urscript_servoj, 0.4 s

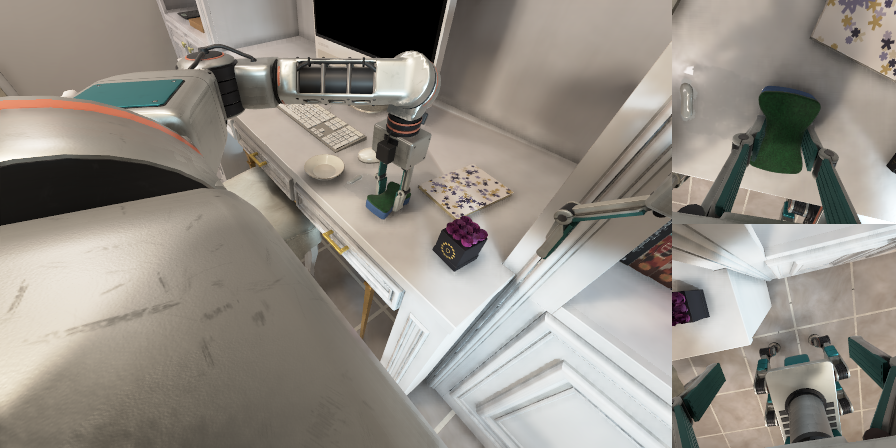R joints 122 11 -88 97 -109 115 -131, 495 3 206, 0 0 -100, 0 -100 0, 144. L joints 91 62 -79 104 121 -112 83, 567 395 27, 0 1 -100, 7 -100 -1, 44. Torso joints 179. Camera 165 64 489, 40 54 -74, 80 -59 0
servoj([2.1356, 0.1980, -1.5318, 1.6861, -1.9049, 1.9996, -2.2951]) # right
rq_move(0) # right
servoj([1.5912, 1.0741, -1.3728, 1.8172, 2.1032, -1.9572, 1.4412]) # left
rq_move(177) # left
set_torso([0.179])

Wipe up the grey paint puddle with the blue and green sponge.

servoj([2.1365, 0.1980, -1.5316, 1.6854, -1.9047, 2.0000, -2.2959]) # right
servoj([1.5890, 1.0629, -1.3750, 1.8218, 2.1027, -1.9502, 1.4520]) # left
rq_move(180) # left
